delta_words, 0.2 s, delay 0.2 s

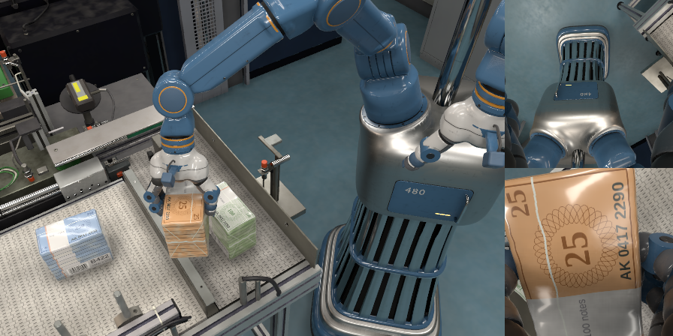R -148 690 556, -2 93 -36, -99 3 15, 74, tips 0 -55 116, 14 39 117, -16 45 117. L 295 479 448, 0 100 0, -98 0 21, 115, tips 0 72 116, 15 -71 117, -15 -71 117. Camera 1776, -1 73 68, 100 2 0

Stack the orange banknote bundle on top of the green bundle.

R right 29 up 8 away 33 ccw 17 close 15t500517499i502487498m502484498 L right 1 tipaway 0
